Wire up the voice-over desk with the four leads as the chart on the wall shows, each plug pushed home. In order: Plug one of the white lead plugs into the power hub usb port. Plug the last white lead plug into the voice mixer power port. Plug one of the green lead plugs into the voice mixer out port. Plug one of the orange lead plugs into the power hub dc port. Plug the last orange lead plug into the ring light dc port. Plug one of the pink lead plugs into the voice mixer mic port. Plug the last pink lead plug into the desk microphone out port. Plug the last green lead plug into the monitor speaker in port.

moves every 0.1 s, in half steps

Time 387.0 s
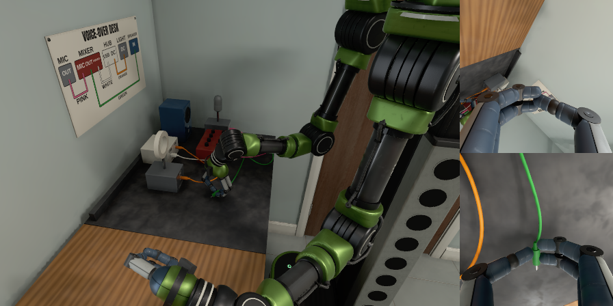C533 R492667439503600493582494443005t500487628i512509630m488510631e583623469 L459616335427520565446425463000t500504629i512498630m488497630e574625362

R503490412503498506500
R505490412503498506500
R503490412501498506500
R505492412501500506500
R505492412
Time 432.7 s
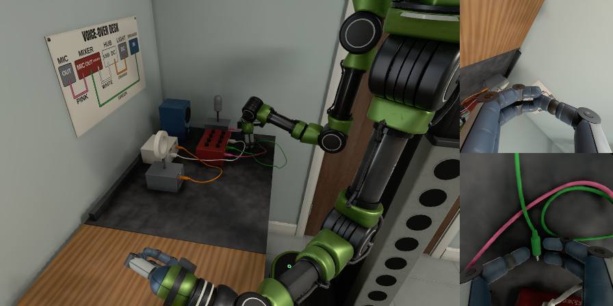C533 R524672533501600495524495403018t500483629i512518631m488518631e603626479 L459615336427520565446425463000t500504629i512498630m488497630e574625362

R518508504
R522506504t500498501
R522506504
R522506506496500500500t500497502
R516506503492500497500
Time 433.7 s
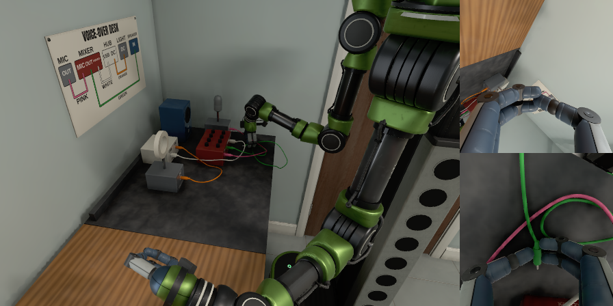C533 R528672534502599488523488404006t500488627i512512632m488513632e603626479 L459616336427520565446425463000t500504629i512498630m488497630e574625362

Rt500498502i500499499m500498499
Rt500501501i500497498m500496498
Rt500503500i500496497m500495497
hold
hold
hold
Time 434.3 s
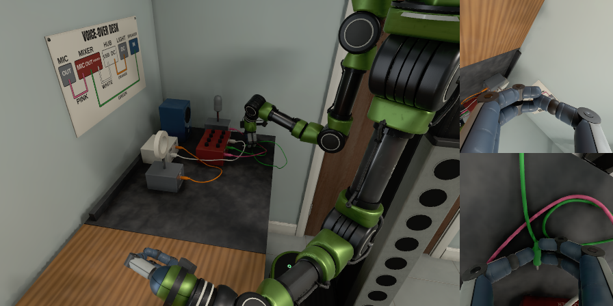C533 R528672534503599487524487404005t500489627i512511631m488512631e603626479 L459616336427520565446425463000t500504629i512498630m488497630e574625362

hold
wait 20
R504500496
R504494496
R504486496
R504480498
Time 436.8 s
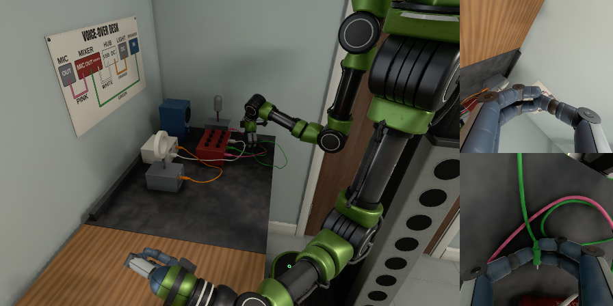C533 R528672533503599487524486404006t500488628i512511631m488512631e603626479 L459616336427520565446425463000t500504629i512498630m488497630e574626362

R504472500
R502470502
R502478500
hold
R502494500
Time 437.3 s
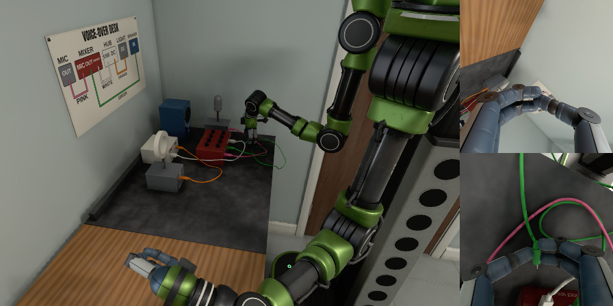C533 R528667533503599487524486404006t500488629i512510630m488511630e603626479 L459615336427520565446425463000t500504629i512498630m488497630e574625362

hold
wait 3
R502498502500502500500
R502488504503506506500
R503476508509512515500
R503468512512514519500
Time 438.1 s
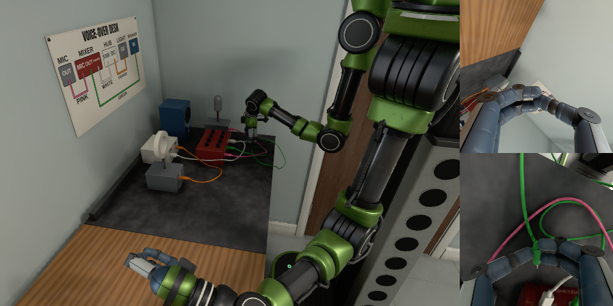C533 R528666534500599488521488403006t500488629i512510630m488511630e603626479 L459616336427520565446425463000t500504629i512498630m488497630e574625362

R503464514514516521500
R499460514514518521500
R497460514514520519500
R493458513515522515500
R489458513515522511500
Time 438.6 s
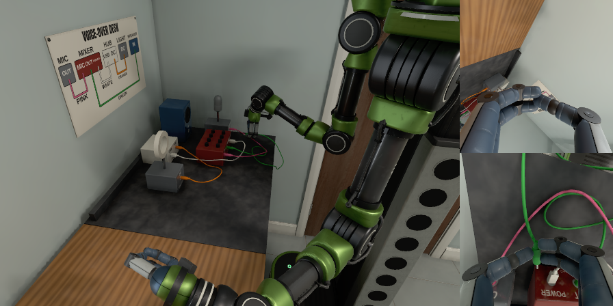C533 R527658537487599499510500401006t500488629i512510630m488511630e607626476 L459615336427520565446425463000t500504629i512498630m488497630e574625362

R485462511515522509500
R481464510515520507500
R475468510515518507500
R469472509516516505500
R465476507516514505500
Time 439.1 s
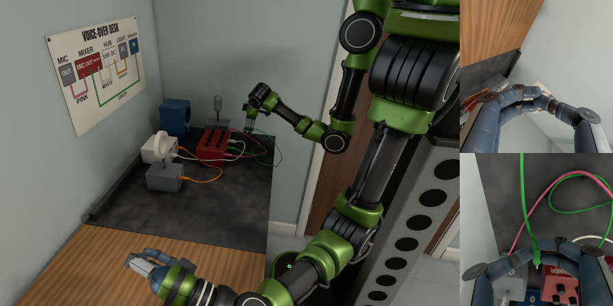C533 R523652539482598511497511401006t500488629i512510630m488511630e605626478 L459616336427520565446425463000t500504629i512498630m488497630e574625362

R465480507516512505500
R474484504
R486490503
hold
R500498502502502500500
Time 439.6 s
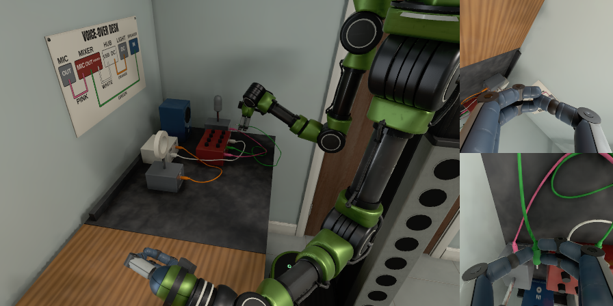C533 R518649540481596519491517402006t500488629i512510630m488511630e602626480 L459616336427520565446425463000t500504629i512498630m488497630e574625362

hold
hold
hold
hold
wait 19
R486494499504502500500
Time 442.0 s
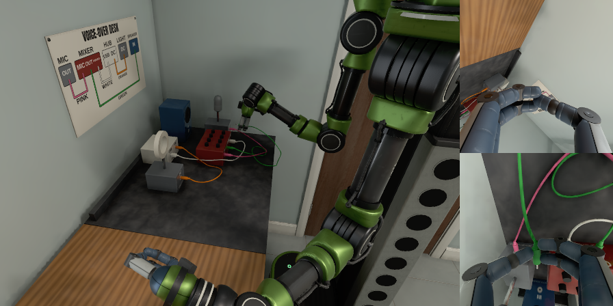C533 R518649540481596519490518402006t500488629i512510630m488511630e602626480 L459616336427520565446425463000t500504629i512498630m488497630e574625362

R470488495510506501500
R456482494516510501500
R452480494518512500500
R450480494518512500500
R450478494518510500500
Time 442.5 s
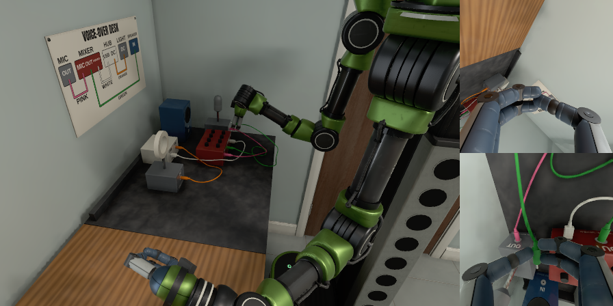C533 R510646540483594530484528405006t500488629i512510630m488511630e596626481 L459616336427520565446425463000t500504629i512498630m488497630e574625362

R450480496518510500500
R450480496516510501500
R448482496514508501500
R446486495512506501500
R446490497510504499500
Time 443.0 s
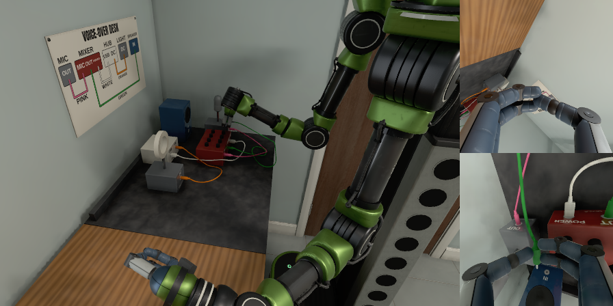C533 R499643539485590540479537410006t500488629i512510630m488511630e586624483 L459616336427520565446425463000t500504629i512498630m488497630e574625362

R446492499
R446494499506502501500
R446494499
R446496499
R446496501
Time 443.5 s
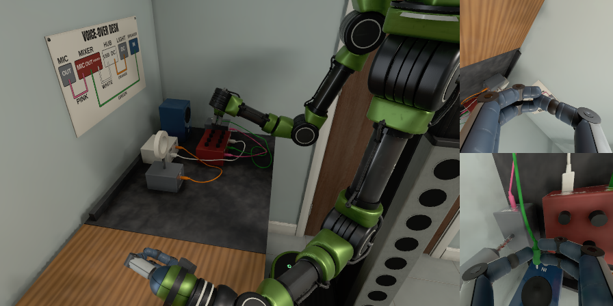C533 R488642539486589544478540411006t500488629i512510630m488511630e576622484 L459616336427520565446425463000t500504629i512498630m488497630e574625362

R448498504
R451498508498498500500
R453500510496498500500
R455502512492498499500
R455504514490496499500
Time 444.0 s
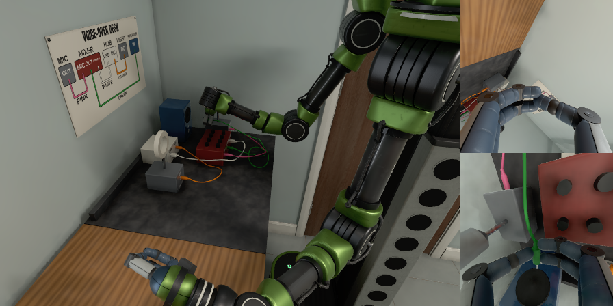C533 R479642541486590541479538410006t500488629i512510630m488511630e566618486 L459616336427520565446425463000t500504629i512498630m488497630e574625363

R457506514490496501500
R458508517490496501500
R462512517488498501500
R466514521486500501500
R470518524484500499500
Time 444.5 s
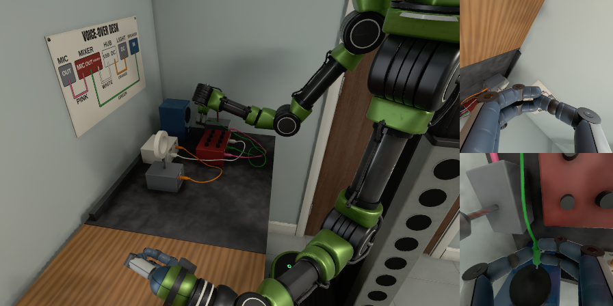C533 R471644544485593534480531407006t500488629i512510630m488511630e559614489 L459616336427520565446425463000t500504629i512498630m488497630e574625363

R474520526484500499500
R476522526482500498500
R480524524482500500500
R482524523482500500500
R487528517482500500500
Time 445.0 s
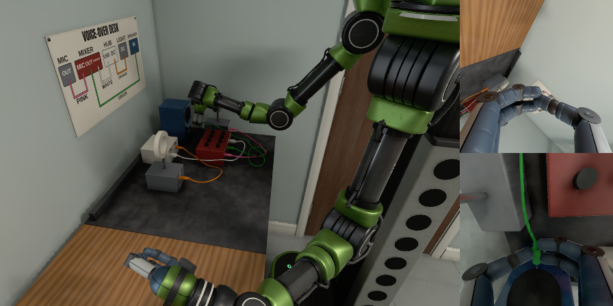C533 R466649549486596523481520404006t500488629i512510630m488511630e553610494 L459616336427520565446425463000t500504629i512498630m488497630e574625363

R489530511482500498500
R496532506484500499500
R496534504484498499500
R498534502484498499500
R498534502486498499500
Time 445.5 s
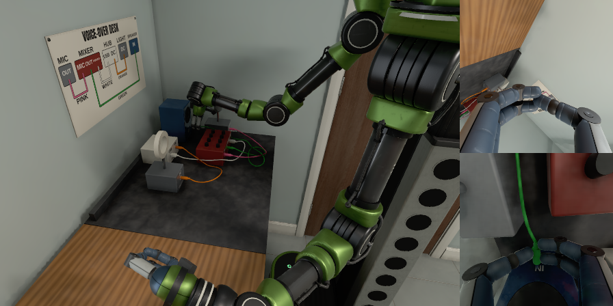C533 R464656550487598512481509402006t500488629i512510630m488511630e550608497 L459616336427520565446425463000t500504629i512498630m488497630e574625363

R500534502488500499500
R500532500488500499500
R500532500490500499500
R500530500490500499500
R500522500
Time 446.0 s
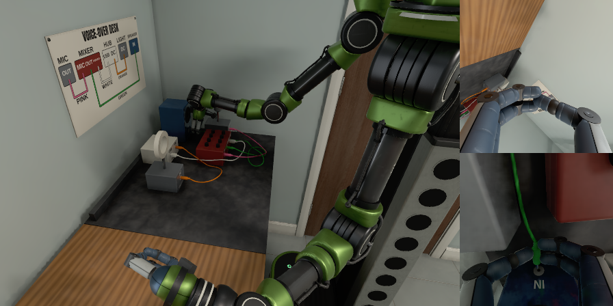C533 R464662549488599505482503402006t500488629i512510630m488511630e549606499 L459616336427520565446425463000t500504629i512498630m488497630e574625363

hold
R502504500
hold
hold
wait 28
R500498500498498500500
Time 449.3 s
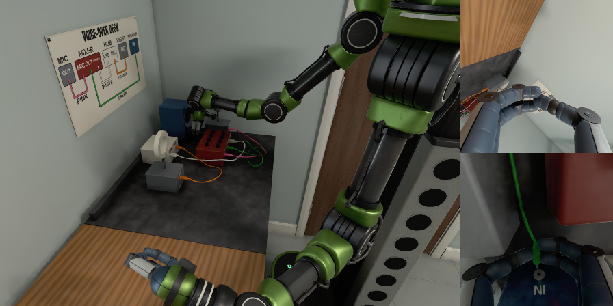C533 R464664549488599504481502402006t500488629i512510630m488511630e548606500 L459616336427520565446425463000t500504629i512498630m488497630e574625363

R492494501500494498500
R484492503500490498500
R482494502500490498500
R486498503
R490502503
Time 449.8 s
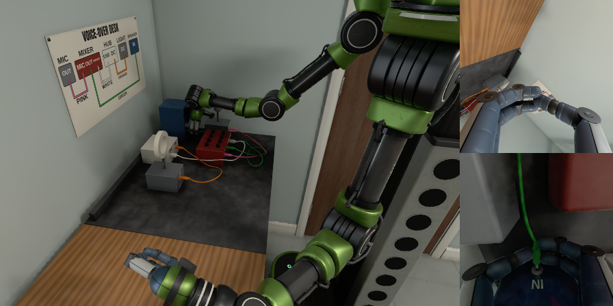C533 R462663550489599503486501401006t500488629i512510630m488511630e546604500 L459616336427520565446425463000t500504629i512498630m488497630e574625363

R492502503
R492500503
R492498503
R494498501
hold
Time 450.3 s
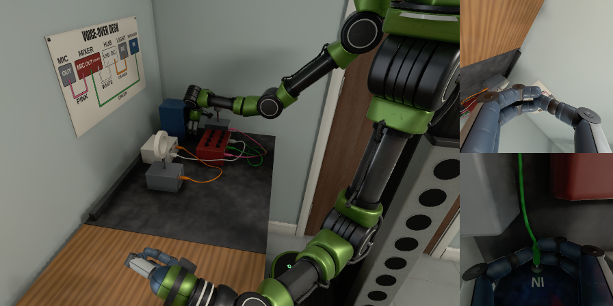C533 R460664550489599503487501401006t500488629i512510630m488511630e544602501 L459615336427520565446425463000t500504629i512498630m488497630e574625363

hold
hold
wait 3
R498496502
hold
R496494502
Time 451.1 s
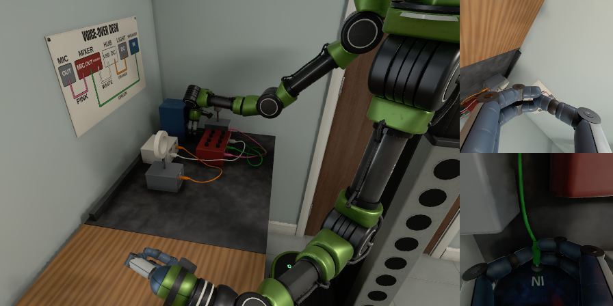C533 R459664550489599503487501401006t500488629i512510630m488511630e544601501 L459615336427520565446425463000t500504629i512498630m488497630e574625363

R494496501
hold
hold
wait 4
R500496500t500505497m500496498
Rt500504498
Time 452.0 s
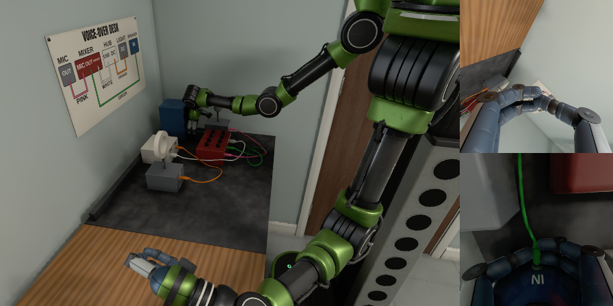C533 R459663551489599503487501401006t500488629i512510630m488511630e543601501 L459615336427520565446425463000t500504629i512498630m488497630e574625363

Rt500501500i500499500m500499500
Rt500499500i500501500m500501500
Rt500497500i500502500m500502500
Rt500496500i500504500m500504500
Rt500495500i500505500m500505500
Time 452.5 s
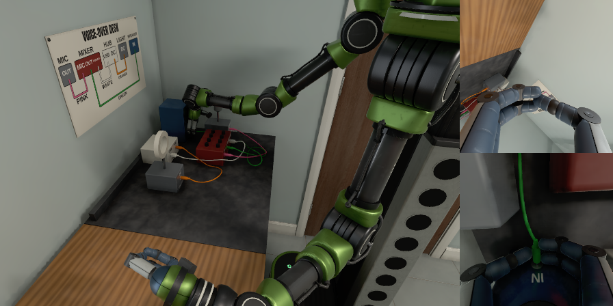C533 R458663551489599503487501401010t500485629i512512630m488513630e543601501 L459616336427520565446425463000t500504629i512498630m488497630e574625363

Rt500495500i500508500m500506500
Ri500506500
hold
hold
hold
R506500499499506506500t500499501
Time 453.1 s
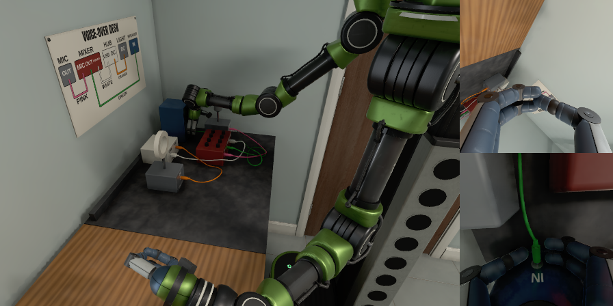C533 R458663551489599503487501401022t500480629i512519630m488519631e543601501 L459616336427520565446425463000t500504629i512498630m488497630e574625363

R508502499499510512500
R512504499499510512500
R512504499
hold
R506502501500502502500
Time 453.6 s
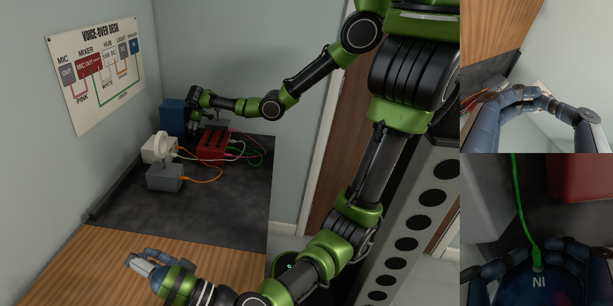C533 R460664550484599503482500402023t500479630i512520630m488519631e547604501 L459615336427520565446425463000t500504629i512498630m488497630e574625363

hold
R502500500
hold
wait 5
R502496500498498496500
R502494500499498490500t500505500i500496500m500496500
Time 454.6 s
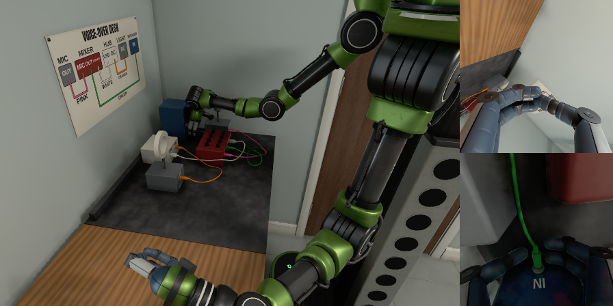C533 R460664550484599503482500402023t500479630i512519630m488519631e547604501 L459616336427520565446425463000t500504629i512498630m488497630e574625363

R502494500499498490500i500495500m500495500
Rt500505500i500495500m500495500
Rt500506500i500495500m500495500
Rt500505500i500495500m500495500
Rt500506500i500495500m500495500
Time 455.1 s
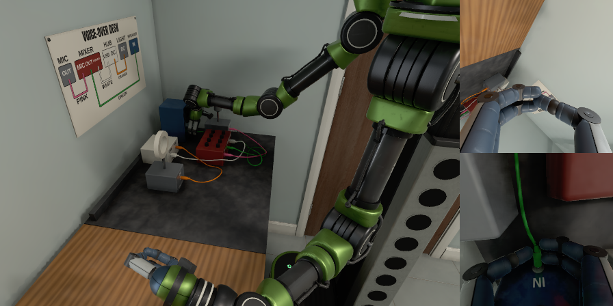C533 R460664550488599502482500402008t500487630i512512631m488513631e544602501 L459616336427520565446425463000t500504629i512498630m488497630e574625363

Rt500500499i500495500m500500499
Ri500495500m500500499
Rt500504498i500499499m500497499
Rt500507497i500498498m500495498
Rt500509495i500497497m500494497
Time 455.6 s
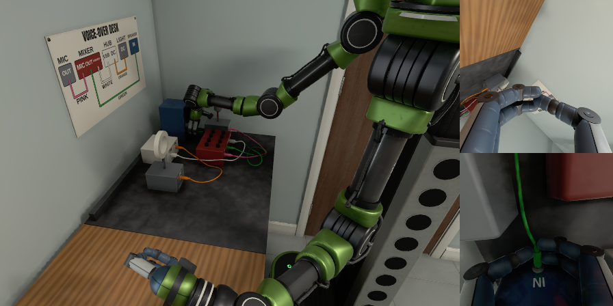C533 R460664550488599502482500402006t500488630i512510631m488512631e544602501 L459616336427520565446425463000t500504629i512498630m488497630e574625363

Rm500494497
Rt500507496
hold
hold
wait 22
R502498500498500498500t500508495i500495497m500493497
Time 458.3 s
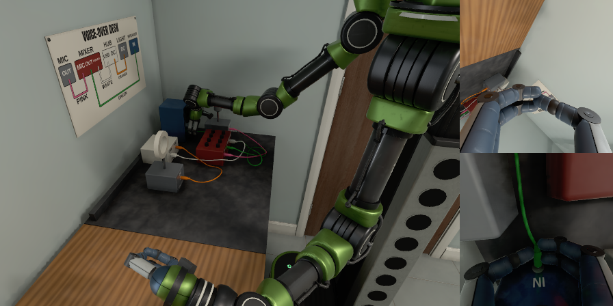C533 R460664550488599502482500402005t500489629i512510630m488512631e544602501 L459616336427520565446425463000t500504629i512498630m488497630e574625363

R500496500499500494500t500512492i500492495m500490495
R496496502t500513491i500491495m500489494
R490496501
R484496503
R480496502
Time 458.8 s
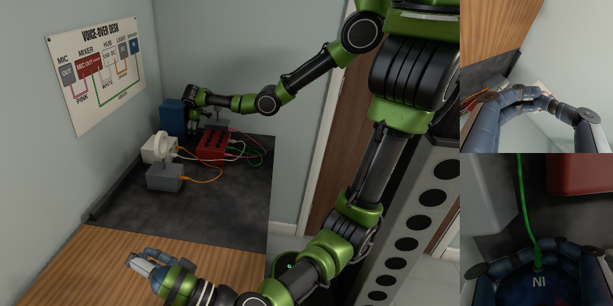C533 R459664550491600502482500402004t500490628i512510630m488512630e542599502 L460615336427520565446425463000t500504629i512498630m488497630e574625363

R476496504
R476496504
R480496502
hold
hold
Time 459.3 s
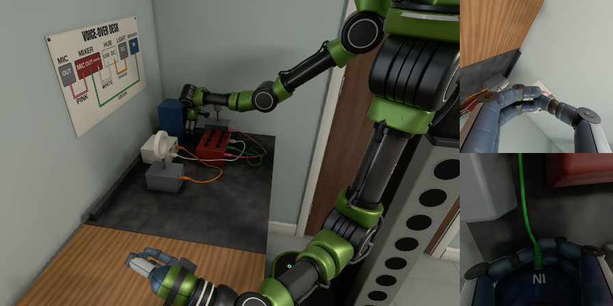C533 R457664551491600502483500402004t500490628i512510630m488512631e539596503 L459615336427520565446425463000t500504629i512498630m488497630e574625362

hold
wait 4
R498496500t500511494m500490495
R502496498t500510495i500493497m500491496
R504496498t500509496i500494497m500492496
R506496499t500508496m500492496
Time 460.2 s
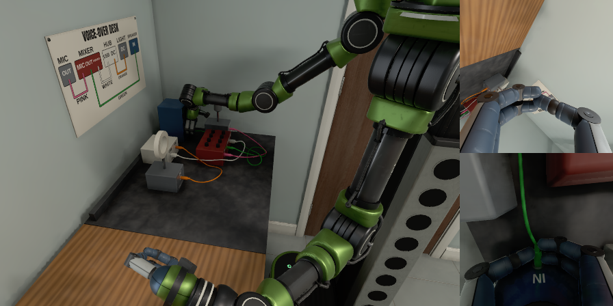C533 R457663551491600502483500402004t500490628i512510630m488512631e539597503 L459616336427520565446425463000t500504629i512498630m488497630e574625362

Rt500507496i500495497m500493496
Rt500507496
Rt500503497i500498498m500496497
Rt500495500i500505500m500503499
Rt500490500i500509500m500507499
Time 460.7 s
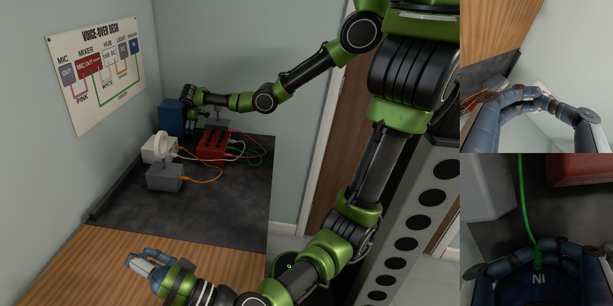C533 R457663551491600502483500402009t500487628i512512630m488514630e540597503 L459616336427520565446425463000t500504629i512498630m488497630e574625363

Rt500490501i500509500m500507500
hold
Rt500497501
hold
hold
hold
Rt500501500
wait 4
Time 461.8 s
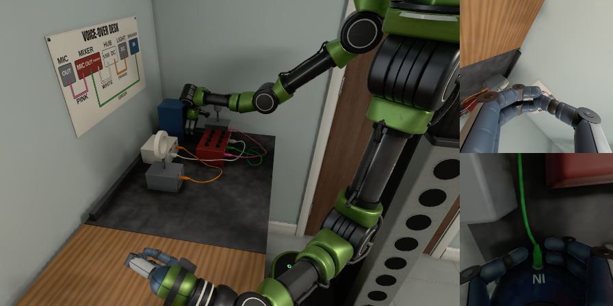C533 R457663551491600502482500402023t500479630i512520630m488520631e540597503 L459616336427520565446425463000t500504629i512498630m488497630e574625363

R506480499502498504500
R512460495503498506500t500499500 Lt500500499i500499500m500500499
R521438486505498506500 Lt500508501i500491501m500492501
R528424476508498505500i500501500m500501500 Lt500504501i500495501m500496501
R533414469510498503500t500499500 Lt500512501i500487501m500488501
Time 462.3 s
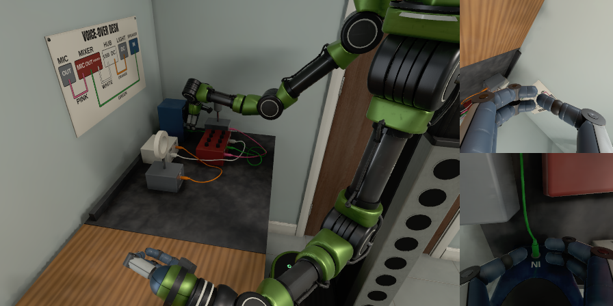C533 R460654549487599505484503401025t500478630i512521630m488520631e545602500 L459615336427520565446425463000t500509630i512492630m488492631e574625363

R537410463510500503500t500496500i500504500m500504500 Lt500504500i500496500m500496500
R542412455508500503500t500490500i500510500m500510500 Lt500510500i500489500m500489500
R550416450506500503500t500496500i500504500m500504500 Lt500503500i500497500m500497500
R555420442t500491502i500509502m500510502 Lt500510500i500489500m500490500
R562420437502500502500t500496501i500503500m500504500 Lt500516500i500484500m500484500
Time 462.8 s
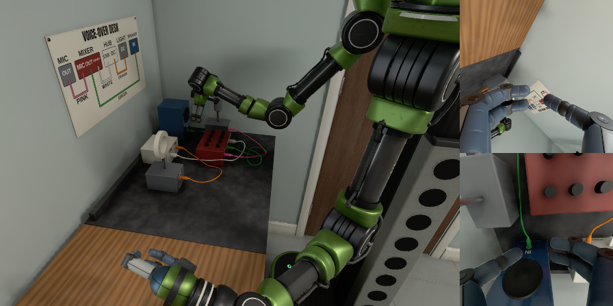C533 R468638540485598510484507402042t500470631i512529631m488529632e552609494 L459616336427520565446425463023t500521630i512481631m488481631e574625363

R564422435t500489509i500511509m500511509 Lt500523512i500476512m500476512
R562426437500500504500t500487514i500515515m500515515 Lt500527516i500477515m500477515
R546448454t500483512i500514512m500514512 Lt500520513i500483512m500483512
Rt500488507i500508506 Li500490505m500489505
R513488489t500493502i500507502m500507502 Lt500504501i500494502m500494502
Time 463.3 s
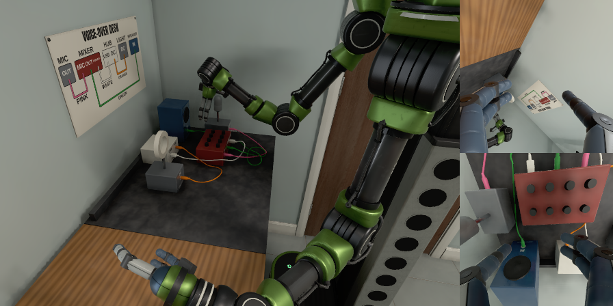C533 R477627530483598510484507402079t500450645i512546645m488546645e558614490 L459616336427520565446425463082t500551645i512453646m488452646e574625363

Rt500497501i500505502 Li500496501m500496501
Rm500504501
hold
hold
hold
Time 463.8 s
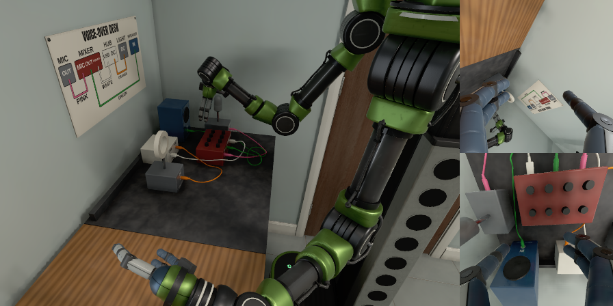C533 R477626530483598510484507402085t500448645i512551647m488551647e558614490 L459616336427520565446425463085t500552645i512450646m488449647e574625363

hold
hold
hold
